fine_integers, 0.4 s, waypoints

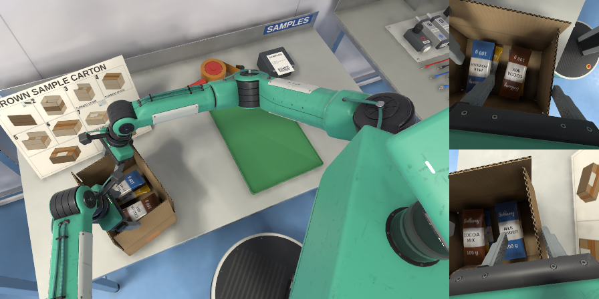R 705 -76 160, 21 35 -91, 86 -51 0, 59. L 585 36 190, -20 -32 -92, -86 52 1, 100. Base. Camera 295 192 1051, 11 -46 -88, -93 -36 7
70521,-7639,16022,-25044,-14333,-5371,5896,58489,3602,19012,13721,-24247,2601,10039,0,0,0

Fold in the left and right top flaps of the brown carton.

68489,-6504,14704,-25013,-14327,-5320,5807,61394,1999,17377,13858,-24265,2630,9985,7,-3,-3
